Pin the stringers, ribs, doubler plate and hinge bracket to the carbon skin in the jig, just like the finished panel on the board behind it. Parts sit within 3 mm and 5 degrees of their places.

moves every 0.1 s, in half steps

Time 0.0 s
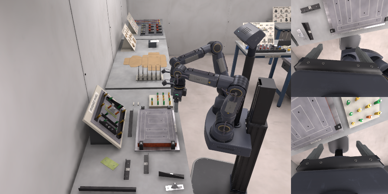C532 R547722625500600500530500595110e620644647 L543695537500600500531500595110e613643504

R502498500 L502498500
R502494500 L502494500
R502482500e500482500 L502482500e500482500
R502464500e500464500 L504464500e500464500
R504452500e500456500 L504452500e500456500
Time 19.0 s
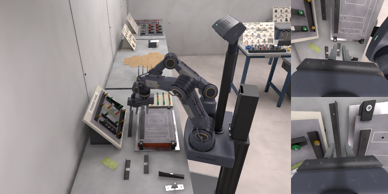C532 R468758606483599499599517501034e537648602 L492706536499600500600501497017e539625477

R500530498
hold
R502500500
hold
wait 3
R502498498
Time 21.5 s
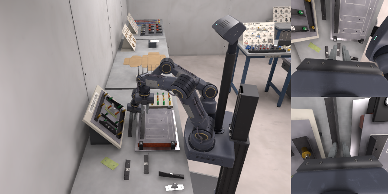C532 R466772606482598500598518500018e531657601 L492705536499600500600501497017e539625477

hold
hold
hold
R504494498
R506482501
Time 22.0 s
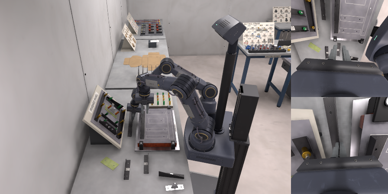C532 R466771606483598500598517500002e531657602 L492705536499600500600501497017e539625477

R508464501
R510450501
R510448501
R510462499
R506476499
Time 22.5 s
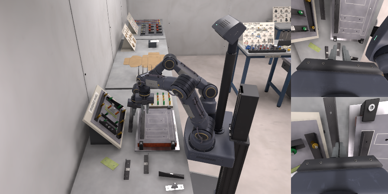C532 R468761606482598500598518500002e536649602 L492705536499600500600501497017e539625477

hold
R502496500
hold
hold
R506478499
R512460497
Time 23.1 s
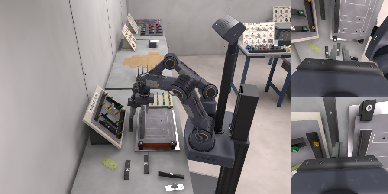C532 R469759606483598500598517500002e537648601 L492705536499600500600501497017e539625477

R533450492500500498500
R556454484500502496500
R584468474499502494500
R603488466499500492500e549456494
R611496465499500492500e549458492
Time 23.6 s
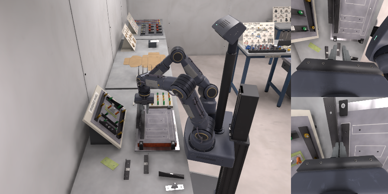C532 R483749602485599500599515499002e549635599 L492705536499600500600501497017e539625477

R615498463499502492500e550460488
R615496463499502490500e552464486
R617496461501500490500e554466484
R615496465501500492500
R617496467499502492500
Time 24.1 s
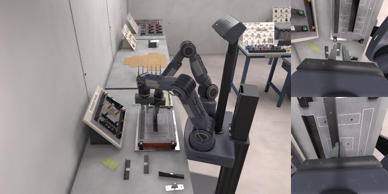C532 R516749591493600500600507499002e564625596 L492705536499600500600501497017e539625477

R612498469499502492500
R602502470499500492500
R579510475499500492500
R550516486
R527524493 L502500500
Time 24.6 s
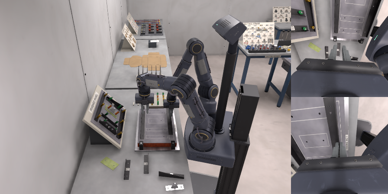C532 R538750585499600500600501498002e573621593 L492705536499600500600501497017e539625477

R508524497
R502516500
hold
hold
hold
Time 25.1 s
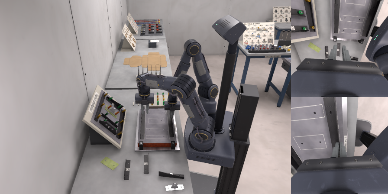C532 R540754585500600500600500498002e569623592 L492705536499600500600501497017e539625477

R502508500
R500516502
R500516502500500498500
R500512500
R502510500
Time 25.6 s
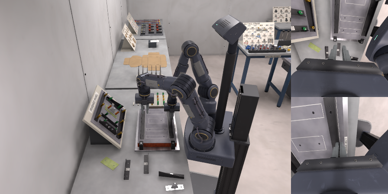C532 R540757585501600500600499498002e565625591 L492705536499600500600501497017e539625477

R502508500
R502506500
hold
hold
R502500500500500500515 L502512486500500500517
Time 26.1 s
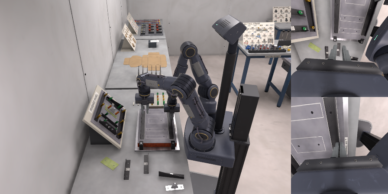C532 R540759585500600500600500498002e563626590 L492705536499600500600501497017e539625477

R502498500 L504530468
R502486500 L504552446
R502472500 L506568428
R502452500 L507576420500498500500
R502434502 L506578418
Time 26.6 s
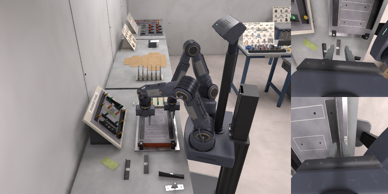C532 R540753585500600500600500498017e570623592 L493720522500600500600500498034e542625472

R505416513 L506580418
R505408523 L508580418
R508410533 L507580420
R511414544 L507584422
R510428550 L505586438
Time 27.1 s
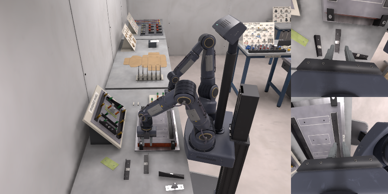C532 R541730592500600499600500498017e596618606 L494742500500600500600500498034e538628467

R510440550 L505584458
R509460539502500500500 L505566478
R507478525 L503538492
R505490511 L502518496
hold
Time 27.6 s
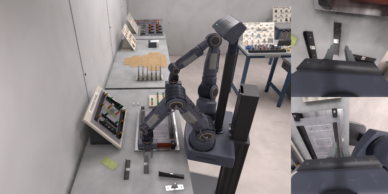C532 R543721600500600500600500498017e607620615 L495757494500600500600500498034e529634467

hold
hold
L502512502500500500484
L502526502
L502538500
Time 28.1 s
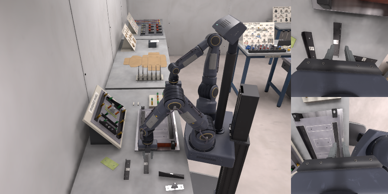C532 R543721600500600500600500498017e607620615 L495759494500600500600500498034e526635468

L502540498
R504498500 L502540500
L500534500
L500524502
R502500500 L500516500
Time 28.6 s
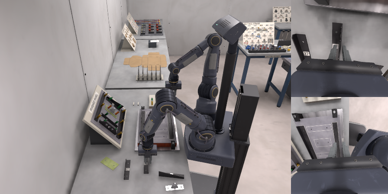C532 R543721600500600500600500498017e607620615 L495769494500600500600500498018e518641471

L502508500
hold
hold
L502498498500498500482
hold
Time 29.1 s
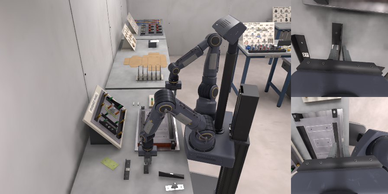C532 R543721600500600500600500498017e607620615 L495771494500600500600500498018e517641472

hold
hold
hold
hold
L502496500
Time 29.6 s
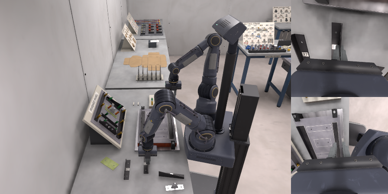C532 R543721600500600500600500498017e607620615 L495771494500600500600500499002e517641472

L502484500
L504468500
L502446498
L502432498
L502440500
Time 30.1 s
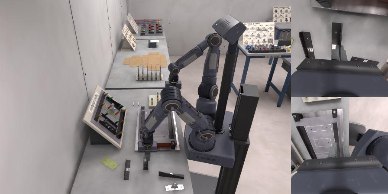C532 R543721600500600500600500498017e607620615 L495761494499600500600501499002e526635468

L504462500
L502482500
L502494500
hold
hold
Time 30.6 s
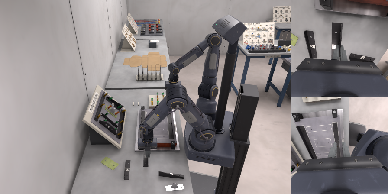C532 R543721600500600500600500498017e607620615 L495756494500600500600500499002e530633467

L505498509500510502500
L510496521500522502500
L516492538500540500500
L522490553500554500500
L525488563500562500500
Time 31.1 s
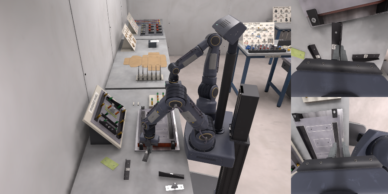C532 R543721600500600500600500498017e607620615 L498754501499600500596501472002e529633469

L526490568500566500500
L526490568500568500500
L525490565502566500500e480510512
L525488565502566500500
L525488565500566500500
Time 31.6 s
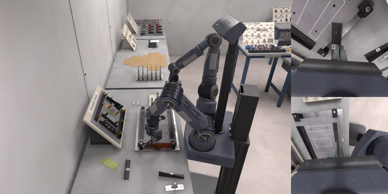C532 R543721600500600500600500498017e607620615 L504752521499600501556501417002e525634473

L523488565500566500500
L523490565500566500500
L521490561502562500500
L520492553502552500500
L516504536500536500500
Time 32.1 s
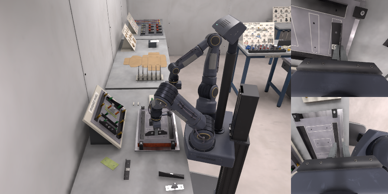C532 R543721600500600500600500498017e607620615 L509749536500600501509501400002e519637480

L512516521500524500500
L505522509
L502522500
L502514498500500500500
hold
